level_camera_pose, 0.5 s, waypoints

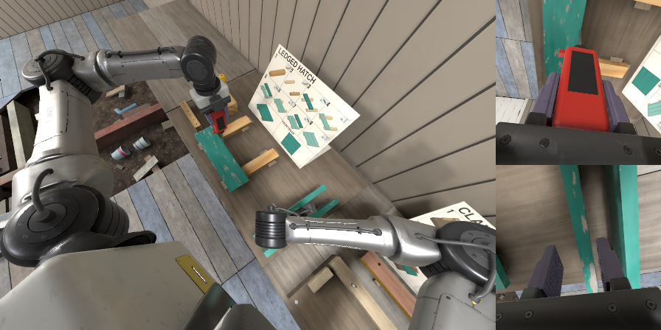R 97 560 39, 26 95 17, 53 1 -85, 42. L -98 431 346, 6 99 -10, 84 0 54, 42. Base. Head 41 68. Camera 713, 0 93 38, 100 0 0
R524640260526595517553501415042 L475608337506599490584500554042 B500500500 E500500

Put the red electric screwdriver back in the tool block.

L460605383506599491584500554031
